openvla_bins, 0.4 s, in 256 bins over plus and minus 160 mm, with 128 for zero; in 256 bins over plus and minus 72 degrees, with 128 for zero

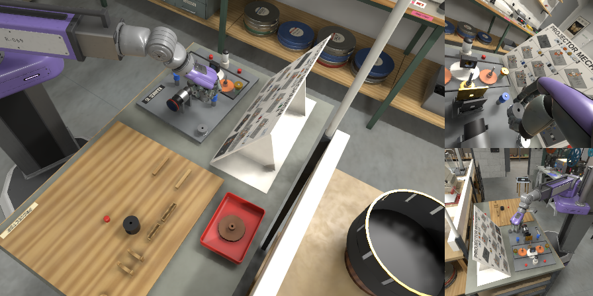R -56 -168 999, -6 56 83, 99 -6 12, 25, tips 16 28 122, 24 67 122, 6 68 123, -8 28 65, -17 31 57. Base. Camera 842, 6 -56 -83

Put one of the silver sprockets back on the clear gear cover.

115 63 155 129 126 125 26 128 131 127 128 127 128 127 127 128 128 129 128 128 128 128 128 128 128
